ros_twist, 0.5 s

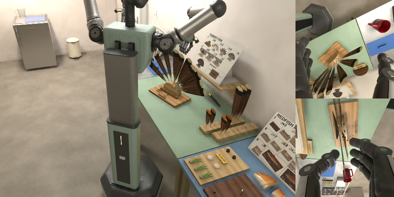R 403 -310 443, 0 15 -99, -82 56 9, 20, tips 0 -20 145, 23 18 146, 0 18 147, -23 18 147. L 480 201 562, 0 -1 -100, 99 16 -1, 126, tips 0 76 145, 23 -74 147, 0 -74 147, -23 -74 147. Base. Camera -1320 -554 1120, 80 25 -54, 31 -95 1

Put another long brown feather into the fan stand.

right_twist: {linear: {x: -0.089, y: -0.176, z: -0.016}, angular: {x: 0.13, y: -0.15, z: -0.12}}
right_gripper: {position: 0.019}
right_thumb: {thumb_x: 0.000, thumb_y: 0.002, thumb_z: 0.000}
right_index: {index_x: 0.000, index_y: 0.000, index_z: 0.000}
right_middle: {middle_x: 0.000, middle_y: 0.000, middle_z: 0.000}
right_ring: {ring_x: 0.000, ring_y: -0.002, ring_z: 0.000}
left_twist: {linear: {x: 0.000, y: -0.004, z: 0.001}, angular: {x: 0.00, y: 0.00, z: 0.00}}
left_gripper: {position: 0.126}
left_thumb: {thumb_x: 0.000, thumb_y: 0.000, thumb_z: 0.000}
left_index: {index_x: 0.000, index_y: 0.000, index_z: 0.000}
left_middle: {middle_x: 0.000, middle_y: 0.000, middle_z: 0.000}
left_ring: {ring_x: 0.000, ring_y: 0.000, ring_z: 0.000}
cmd_vel: {linear: {x: 0.000, y: 0.000}, angular: {z: 0.000}}
